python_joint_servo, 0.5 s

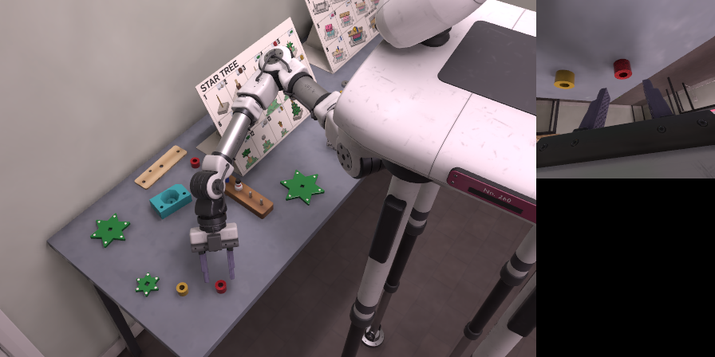R joints 32 87 -112 129 -79 45 133, 444 286 855, -41 46 -79, -74 -67 0, 50. Torso joints 684. Base. Camera -4 722 1948, 36 -53 -77, -83 -56 -1
arm.servo_j([0.559, 1.520, -1.954, 2.251, -1.371, 0.784, 2.319])
arm.gripper.move(0.050)
torso.move(0.684)
base.move(0.000, 0.000, 0.000)

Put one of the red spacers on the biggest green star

arm.servo_j([0.543, 1.462, -2.028, 2.200, -1.437, 0.758, 2.295])
arm.gripper.move(0.010)
torso.move(0.685)
